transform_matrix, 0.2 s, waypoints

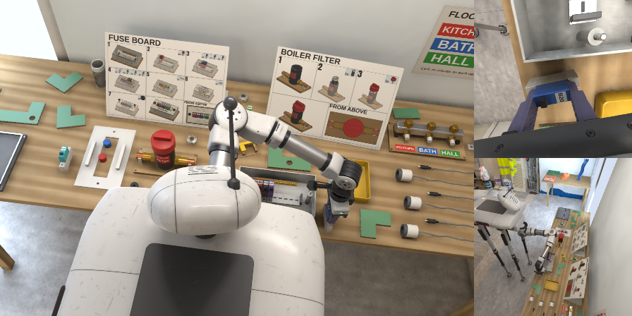R 540 -336 908, 0 0 -100, 99 13 0, 44. Base. Camera -199 -62 2237, 56 3 -83, 12 -99 5
matrix: -0.131 0.991 0.002 0.540 0.991 0.131 0.002 -0.336 0.002 0.002 -1.000 0.908; gripper: 0.044
base: 0.000 0.000 0.000

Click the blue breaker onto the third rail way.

matrix: -0.130 0.991 0.002 0.540 0.991 0.130 0.002 -0.335 0.001 0.002 -1.000 0.931; gripper: 0.034
